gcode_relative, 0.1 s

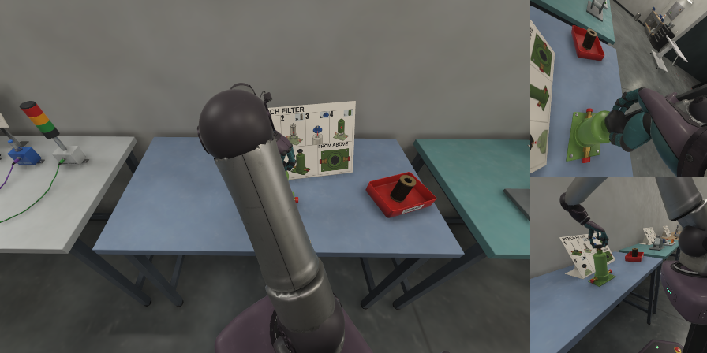R 477 -179 219, 0 -1 -100, -83 -56 0, 41, tips 10 19 124, 26 73 125, 8 75 125, -10 43 56, -22 42 51. Base. Camera 14 115 741, 60 -32 -73, -47 -88 0

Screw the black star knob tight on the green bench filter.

G91 G1 X0.4 Y-0.1 Z-0.1 A0.0 B-0.1 C-2.4 S25.9
M100 (thumb) 0.6 1.0 -1.1
